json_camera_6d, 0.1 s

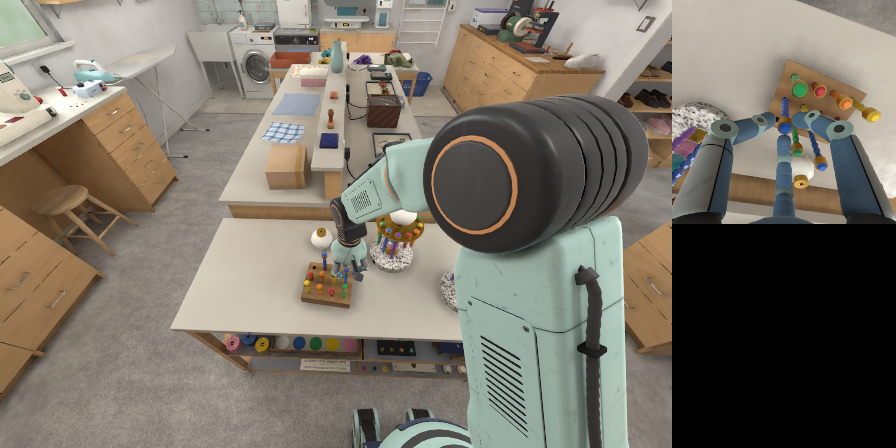R 34 135 699, 0 66 75, -96 -22 20, 23, tips 0 -20 147, 17 10 147, -18 10 146. Base. Camera 742, 0 -66 -75
{"arm": {"position": [0.034, 0.135, 0.699], "rotation": [-0.296, 0.719, -0.629, -0.955, -0.222, 0.195], "gripper": 0.023, "thumb": [0.000, -0.020, 0.147], "index": [0.017, 0.010, 0.147], "middle": [-0.018, 0.010, 0.146]}, "base": [0.000, 0.000, 0.000]}

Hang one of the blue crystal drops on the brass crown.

{"arm": {"position": [0.034, 0.137, 0.701], "rotation": [-0.296, 0.720, -0.628, -0.955, -0.223, 0.194], "gripper": 0.014, "thumb": [0.000, -0.015, 0.147], "index": [0.012, 0.007, 0.147], "middle": [-0.014, 0.007, 0.146]}, "base": [0.000, 0.000, 0.000]}
